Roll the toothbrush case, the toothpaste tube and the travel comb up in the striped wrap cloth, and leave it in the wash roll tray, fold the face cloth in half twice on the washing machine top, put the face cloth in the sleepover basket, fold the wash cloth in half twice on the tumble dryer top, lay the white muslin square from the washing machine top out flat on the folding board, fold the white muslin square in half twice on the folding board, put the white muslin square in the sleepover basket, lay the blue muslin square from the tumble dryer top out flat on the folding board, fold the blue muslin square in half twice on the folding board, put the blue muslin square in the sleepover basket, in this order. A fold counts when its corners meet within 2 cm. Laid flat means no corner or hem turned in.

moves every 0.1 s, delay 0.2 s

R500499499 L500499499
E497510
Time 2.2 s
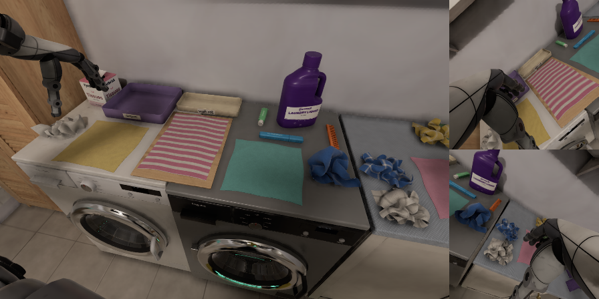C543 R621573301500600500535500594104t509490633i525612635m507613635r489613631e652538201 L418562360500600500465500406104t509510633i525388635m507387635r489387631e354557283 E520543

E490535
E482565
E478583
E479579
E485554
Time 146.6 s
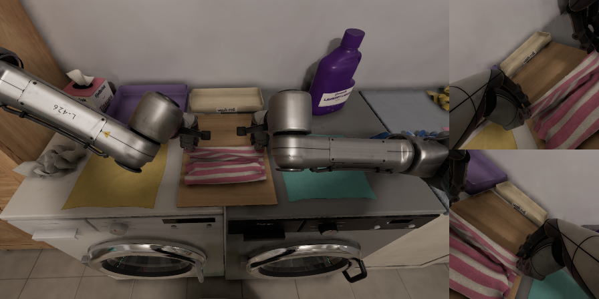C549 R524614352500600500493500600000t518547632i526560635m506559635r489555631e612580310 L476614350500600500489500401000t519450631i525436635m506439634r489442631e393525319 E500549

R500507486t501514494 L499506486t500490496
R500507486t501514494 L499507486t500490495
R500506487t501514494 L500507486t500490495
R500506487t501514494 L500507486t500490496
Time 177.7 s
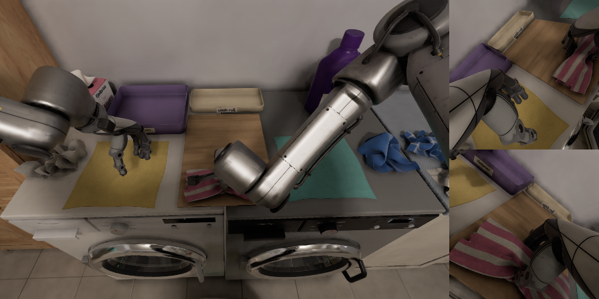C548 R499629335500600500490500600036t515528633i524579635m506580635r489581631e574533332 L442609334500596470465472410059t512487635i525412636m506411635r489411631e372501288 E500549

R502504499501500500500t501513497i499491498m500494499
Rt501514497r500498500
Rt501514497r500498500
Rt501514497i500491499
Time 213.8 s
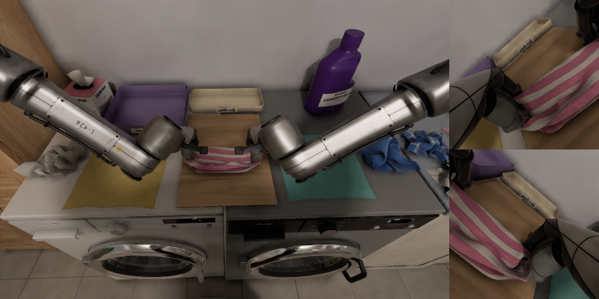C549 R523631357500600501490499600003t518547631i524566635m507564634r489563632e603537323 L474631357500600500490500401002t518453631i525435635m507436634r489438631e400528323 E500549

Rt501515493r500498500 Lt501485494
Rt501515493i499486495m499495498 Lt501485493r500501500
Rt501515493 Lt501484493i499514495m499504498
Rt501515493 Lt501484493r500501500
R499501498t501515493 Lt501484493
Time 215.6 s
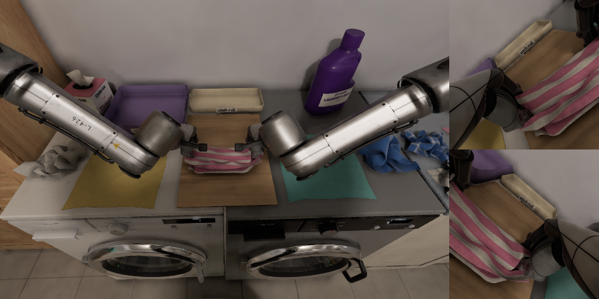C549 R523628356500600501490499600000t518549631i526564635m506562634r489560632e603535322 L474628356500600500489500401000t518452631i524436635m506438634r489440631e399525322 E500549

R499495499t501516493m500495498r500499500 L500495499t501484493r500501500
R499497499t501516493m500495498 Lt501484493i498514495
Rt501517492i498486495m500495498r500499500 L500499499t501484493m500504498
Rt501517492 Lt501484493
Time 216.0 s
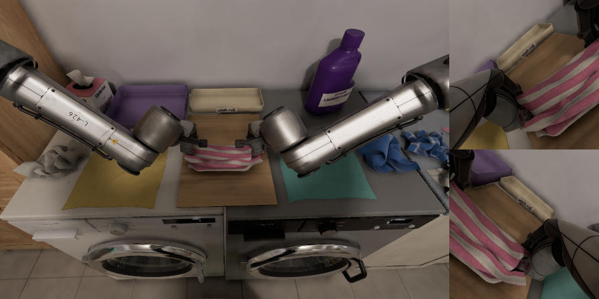C549 R523625356500600501490499600000t518548632i524564635m506561634r489560632e603533321 L474625356500600500489500401000t518452631i524436635m506439634r489440631e399523322 E500549

R500498499t501517492 L501498499t501483493
R500494500501500500500t501517492i499486495 L501494500501500500500t501483493
R500489502502500500500t501517492r500499500 L500489502502500500500t501483493i498515495
R500486503502500500500t501517492m500495498e499490499 L500487502503500500500t501483492m500504498r500501500e502490498
R500486502503501500500t501517492e499490499 L500486502503500500500t501483492m500505498e503490498
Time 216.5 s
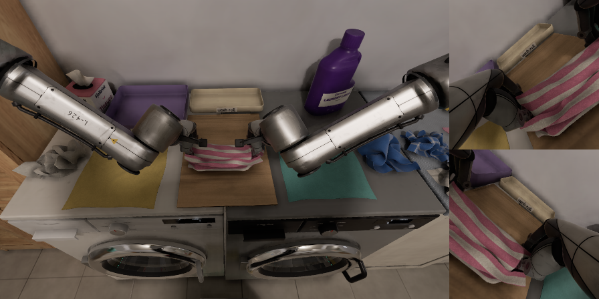C549 R523624356500600501490499600000t518548632i524564635m506561634r489559631e604532321 L474625357500600500489501401000t518452632i524436635m506439634r489441631e399523321 E500549

R500486502503501500500t501517492 L501487502503500501500t501482492
R500486503503500500500t501517492 L501486503t501482492r500501500
R500487503t501518492 L501487502502500500500t501482492i499516494
R500487502502500500500t501518492 L500487502503500500500t501482492
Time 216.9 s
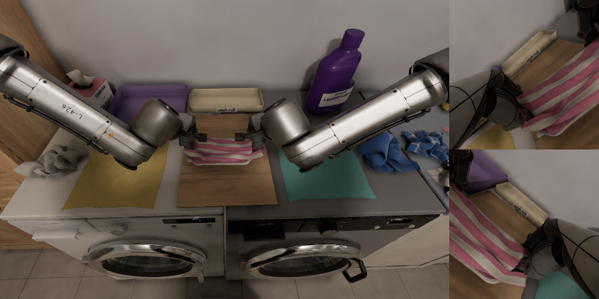C549 R523619358500600505491495599000t518548632i525564635m506561634r489558631e604528321 L474619358500600505489505401000t518453632i524437636m506440634r489442631e399518320 E500549

R499486502503500500500t501518492 L500487502503500500500t501482492
R499487502503500500500t501518492i498486495 L501487502503500500500t501482492
R500492501t501518492 L501492501t501482492
Rt501518492m500494498 Lt501482492
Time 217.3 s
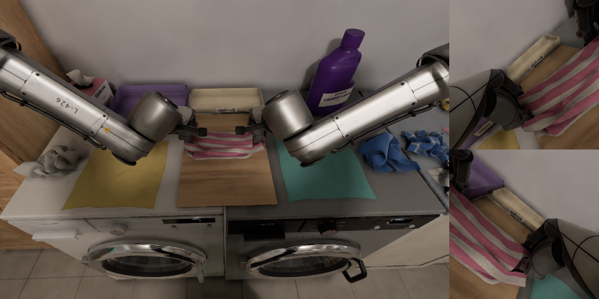C549 R523613360500600509491492599000t518549632i525564635m506561634r489558631e605525319 L474614360500600508489508401000t518452632i526437636m507440634r489443631e398516319 E500549

Rt501518492 Lt501482492
Rt501518492i498485495r500499500 Lt501482492
Rt501518491m500494497 Lt501482492
Rt502519491i497485494 Lt501482492
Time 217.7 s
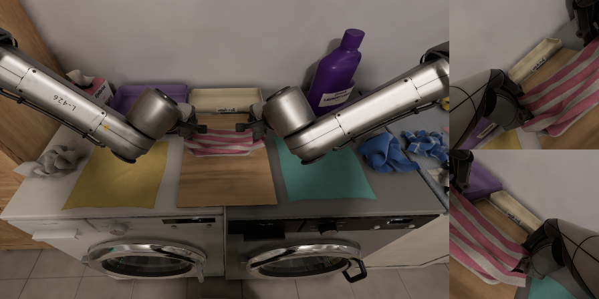C549 R523612360500600510491490599000t518548632i525564635m506561635r489558631e605525319 L474612360500600510489510401000t518452632i526437636m507440634r489443631e398515318 E500549

Rt502519491 Lt501482492
Rt502519491m500494497 Lt501482492
Rt502519491 Lt501482492
Rt502519491 Lt501482492
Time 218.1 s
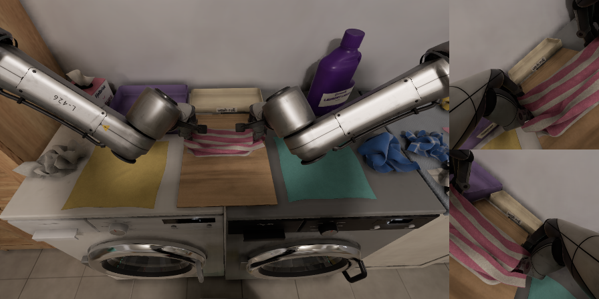C549 R523612360500600510491490599000t518548632i525563636m506560635r489557631e605525319 L474612360500600510489510401000t518452632i526437636m507440634r489443631e398515319 E500549

Rt502519491 Lt501482492
R500497501503500500500t502519491 L500497501502500500500t501482492
R500495505507500500500t502519491 L500494506507500500500t501482492
R500493508510500500500t502519491e498506502 L501492509511500500500t501482492
R499493509512500500500t502519491e498506503 L500493509511500500500t501482492
R499493509512500500500t502519491 L500493509511500499500t501482492m500505498
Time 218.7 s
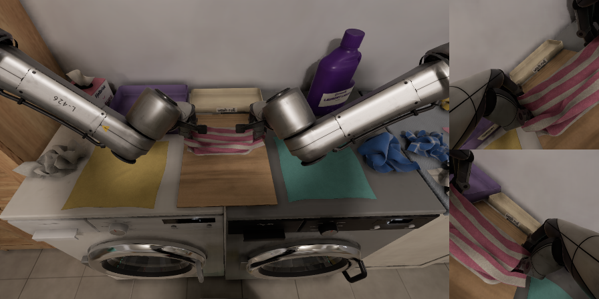C549 R523611362501599514491486599000t518548632i524563636m506560635r489557631e605526319 L474611362500599514489514402000t518452632i526437636m507440634r489443631e398516319 E500549

R500493508512500500500t502519491 L500493509512500499500t501482492e503508504
R500493508511500500500t502519491 L501493508512500500500t501482492e504508505
R500494509511500500500t502519491 L501493508512500500500t501482492e502510504
R500494509512500500500t502519491 L500493509512500500500t501482492r500501500
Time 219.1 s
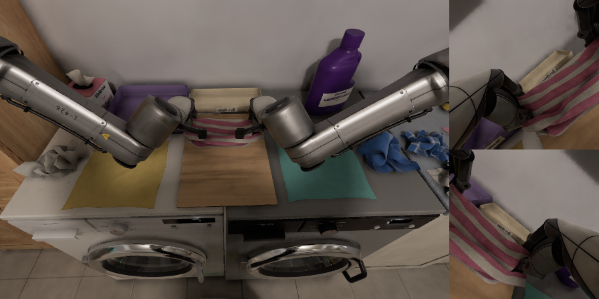C549 R523608366501595531491469595000t518548632i524563635m506560635r489557631e605528320 L474608367500595530489530405000t518452632i526437636m507440634r489443631e398519320 E500549

R499493509512500500500t502519491 L500493509511500500500t501482492
R500493509512500501500t502519491 L500493509511500499500t501482492
R500494508512500501500t502519491 L500493509512500499500t501482492
R500494508511500500500t502519491e495508504 L501493509512500500500t501482492e505510505
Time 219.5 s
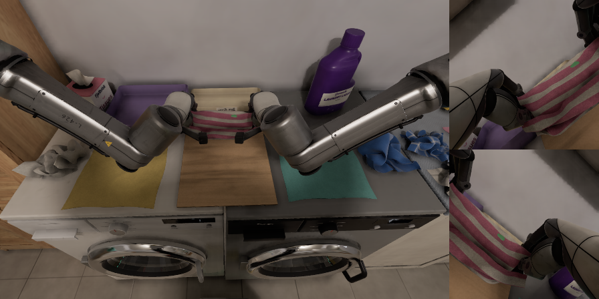C549 R523605371501589546491454588000t518548632i524563635m506560635r489557631e604532321 L474605372500589545489545411000t518452632i526437636m507440634r489443631e398522321 E500549

R500494509511500500500t502519491e494506504 L501494509511500500500t501482492e505511505
R500493510512500500500t502519491 L501493509511500500500t501482492e498520503
R500493509512500500500t502519491 L500493509512500500500t501482492e496523502
R499494509512500500500t502519491 L499494509512500499500t501482492
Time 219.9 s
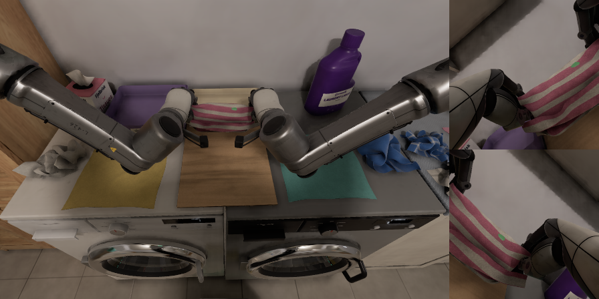C549 R523602376500580560491440580000t518548632i524563635m506560635r489557631e603536322 L474602377501580559489559420000t518452632i526437636m507440634r489444631e399527323 E500549

R500494509512500500500t502519491 L500494510512500499500t501482492
R500495507509500500500t502519491 L501495508509500500500t501482492
Rt502519491 L501497503505500500500t501482492
Rt502519491 Lt501482492
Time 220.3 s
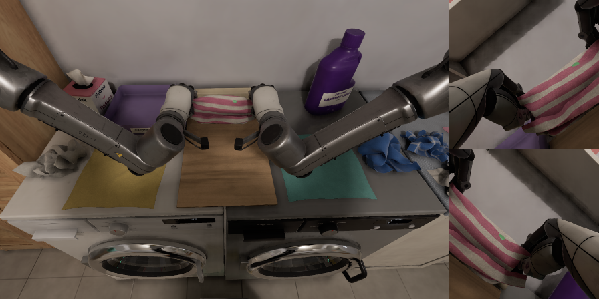C549 R523599381501568573491427568000t518548632i524563635m506560635r489557631e601540323 L474599382501569572490572431000t518452632i526437636m507440634r489444631e398534323 E500549

Rt502519491 Lt501482492
Rt502519491 Lt501482492
R500499499t502519491 L501499499t501482492
Rt502519491 Lt501482492
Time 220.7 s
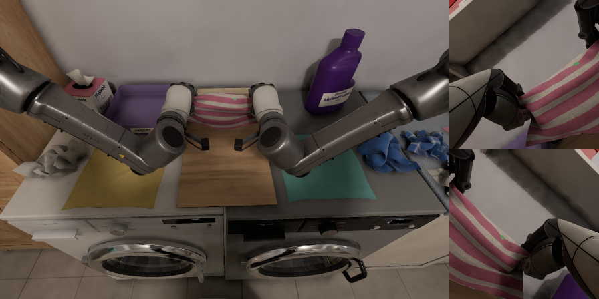C549 R523599382501566575491425566000t518548632i524563635m506560635r489557631e601540324 L474598383501566575490575434000t518452632i526437636m507440634r489444631e399535324 E500549

Rt502519491 Lt501482492
Rt502519491 Lt501482492
Rt502519491 Lt501482492
Rt502519491 Lt501482492
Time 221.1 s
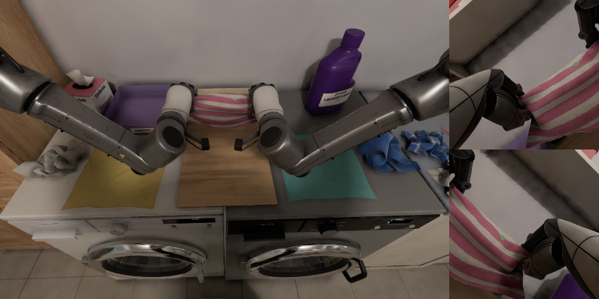C549 R523599382501566575491425566000t518548632i524563635m506560635r489557631e601540324 L474598383501566575490575434000t518452632i526437636m507440634r489444631e399535324 E500549

R500499506501499500500t502519491 L501499506t501482492
R501499516502499501500t502519491e499499501 L501499515502499501500t501482492e509499504
R502500523502498502500t502519491e498497501 L502500521502498502500t501482492
R502500524502498502500t502519491e498499501 L503500523502498502500t501482492
R502499522502498501500t502519491 L503499523502498501500t501482492
